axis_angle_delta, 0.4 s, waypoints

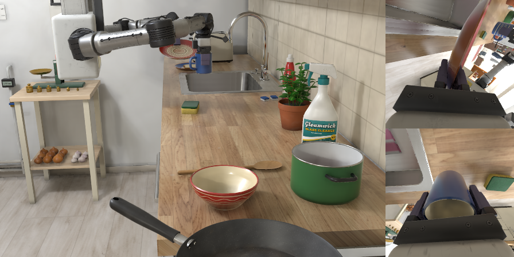R 556 -186 1084, 0 0 -100, 1 -100 0, 77. L 497 305 1096, 0 -72 -70, 0 -70 72, 13. Base. Camera 208 -2102 1415, 14 94 -32, 99 -16 -2

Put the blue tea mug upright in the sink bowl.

right position: 0.0 0.0 0.1; gripper: 6.7
left position: 0.0 0.0 0.1; rotation: -1.00 -0.08 -0.02 0.6; gripper: 0.0
base: 1.2 11.2 1.3
